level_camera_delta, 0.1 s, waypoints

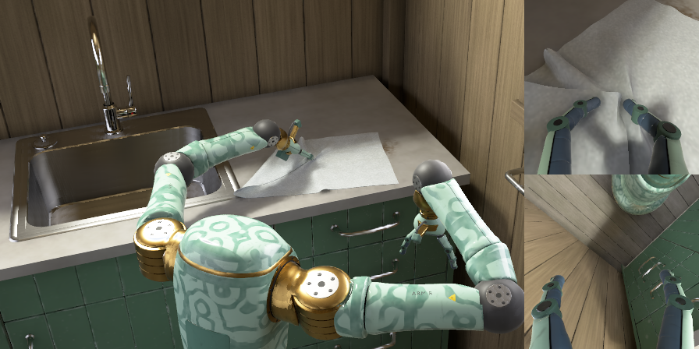R 247 870 1094, 0 100 0, -86 0 51, 83, tips 0 -50 96, 0 49 97. L 44 934 1610, 54 67 50, 68 0 -73, 20, tips 0 16 96, 0 -15 97. Camera 1856, -4 52 85, 100 7 0

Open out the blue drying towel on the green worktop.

R500500500500500500500 L500500500500498500492t500496500i500505500
